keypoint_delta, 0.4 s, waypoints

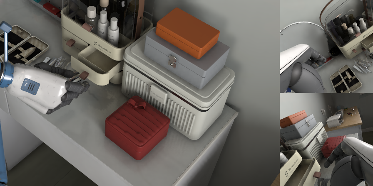R -94 932 844, 50 57 64, 79 0 -62, 19, tips 21 38 176, 21 95 178, 10 60 96, -14 57 87, -31 56 77. L -343 770 982, 0 100 0, -62 0 -78, 136, tips 21 15 175, 30 -148 177, 6 -149 178, -18 -150 173, -40 -147 146. Camera 1027, 7 75 65, 100 -9 0

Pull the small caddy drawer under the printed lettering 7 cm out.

R490460467494499508510500493t500493500i500507500m499501507r500500504l501499507 L500500500500500500500499500
